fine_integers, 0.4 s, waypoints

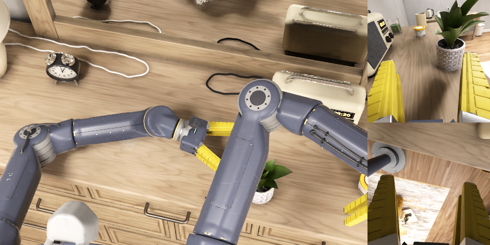R 267 -635 221, 0 0 -100, 0 -100 0, 110. L 491 -297 76, -25 -96 -14, -97 25 1, 110. Camera -275 -292 1593, 49 9 -87, 11 -99 -4
26721,-63457,22128,31415,0,0,11011,49149,-29747,7633,11105,-14242,9590,11011

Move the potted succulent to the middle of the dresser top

26719,-63458,22135,31413,4,-7,11020,46684,-30011,6843,10378,-14568,8871,11020
